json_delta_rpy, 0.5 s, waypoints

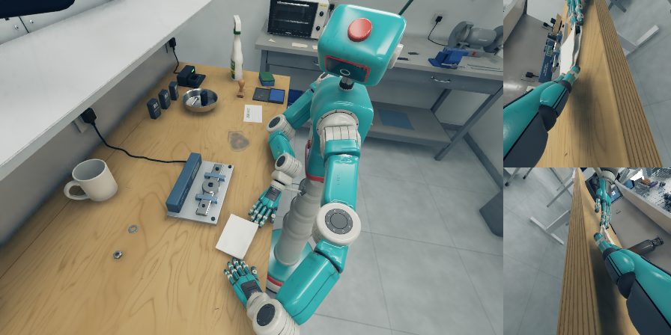R 180 255 953, 12 27 -96, 38 88 29, 20, tips 37 69 49, 18 96 63, 3 101 67, -11 95 64, -27 81 56. L 206 471 968, 22 -1 -98, -49 87 -12, 20, tips 36 -69 49, 17 -94 64, 3 -102 66, -12 -97 63, -26 -81 56. Camera 201 623 1550, 7 -68 -73, -98 -17 6

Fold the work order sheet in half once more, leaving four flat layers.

{"right": {"position": {"x": -0.2, "y": -0.1, "z": -4.6}, "grip": 0.30, "thumb": {"thumb_x": -0.2, "thumb_y": 0.2, "thumb_z": 0.6}, "index": {"index_x": 0.3, "index_y": -0.1, "index_z": -0.5}, "middle": {"middle_x": -0.2, "middle_y": -0.7, "middle_z": 1.4}, "ring": {"ring_x": -0.7, "ring_y": 0.2, "ring_z": 0.2}, "little": {"little_x": -0.1, "little_y": 0.0, "little_z": 0.0}}, "left": {"position": {"x": -0.2, "y": -0.2, "z": 0.0}, "rotation": {"roll": -0.1, "pitch": 0.1, "yaw": 0.2}, "grip": 0.30, "thumb": {"thumb_x": -0.6, "thumb_y": -0.2, "thumb_z": 0.1}, "index": {"index_x": 0.5, "index_y": -0.8, "index_z": 0.2}, "middle": {"middle_x": 0.1, "middle_y": -0.4, "middle_z": 0.0}, "ring": {"ring_x": -0.1, "ring_y": -1.1, "ring_z": -0.6}, "little": {"little_x": 0.0, "little_y": 0.1, "little_z": 0.1}}}
